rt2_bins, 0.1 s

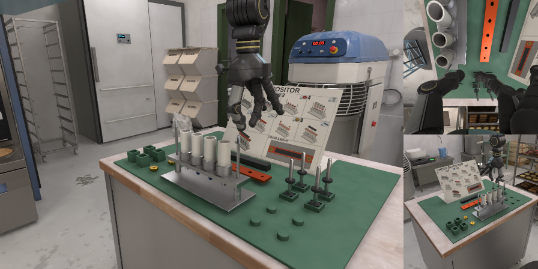R 599 27 1116, 4 -1 -100, 98 -19 4, 24, tips 0 -26 176, 30 124 157, 0 22 178, -30 120 161. Camera -15 -260 1277, 78 56 -28, 58 -82 -2

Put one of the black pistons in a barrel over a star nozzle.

0 131 111 124 128 128 128 220 128 128 128 128 130 128 128 130 129 128 128 128
